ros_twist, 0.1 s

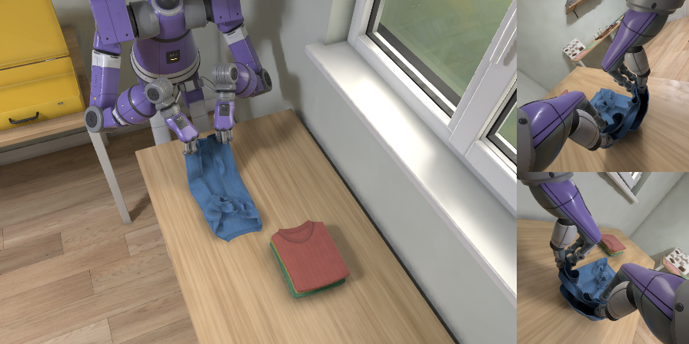R 434 -64 940, 0 0 -100, 93 38 0, 1, tips 15 37 126, 19 52 126, 4 53 125, -12 47 122. L 430 49 940, 1 0 -100, -93 36 -1, 1, tips 17 -35 126, 24 -50 126, 4 -52 125, -12 -47 122. Base. Camera 1406 -272 2013, -57 27 -77, 39 92 3

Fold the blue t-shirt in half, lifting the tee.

right_twist: {linear: {x: 0.044, y: -0.003, z: 0.033}, angular: {x: 0.05, y: 0.08, z: 0.00}}
right_gripper: {position: 0.000}
right_thumb: {thumb_x: 0.000, thumb_y: 0.000, thumb_z: 0.000}
right_index: {index_x: 0.000, index_y: 0.000, index_z: 0.000}
right_middle: {middle_x: 0.000, middle_y: 0.000, middle_z: 0.000}
right_ring: {ring_x: 0.000, ring_y: 0.000, ring_z: 0.000}
left_twist: {linear: {x: 0.057, y: -0.001, z: 0.033}, angular: {x: -0.03, y: 0.12, z: 0.00}}
left_gripper: {position: 0.000}
left_thumb: {thumb_x: 0.000, thumb_y: 0.000, thumb_z: 0.000}
left_index: {index_x: 0.000, index_y: 0.000, index_z: 0.000}
left_middle: {middle_x: 0.000, middle_y: 0.000, middle_z: 0.000}
left_ring: {ring_x: 0.000, ring_y: 0.000, ring_z: 0.000}
cmd_vel: {linear: {x: 0.000, y: 0.000}, angular: {z: 0.00}}
